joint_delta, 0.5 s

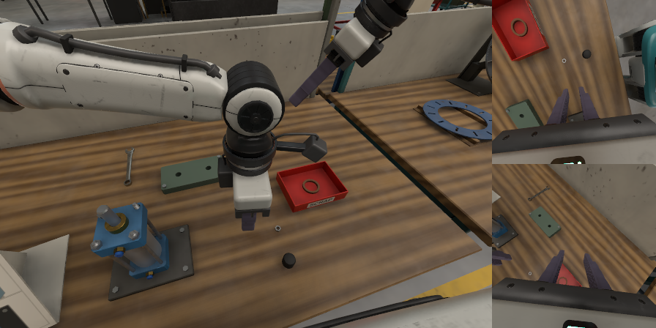R joints 123 57 -109 99 -69 67 -5, 539 -226 259, 35 35 -87, 70 -71 0, 50. L joints 107 2 -100 101 105 -79 -2, 337 -58 120, 0 1 -100, -99 13 1, 26. Torso joints 365. Base. Camera 147 -16 493, 66 -14 -74, -20 -98 0

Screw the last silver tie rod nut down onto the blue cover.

R500500501499501501499500 L429338419316472574878500 T499 B500500500
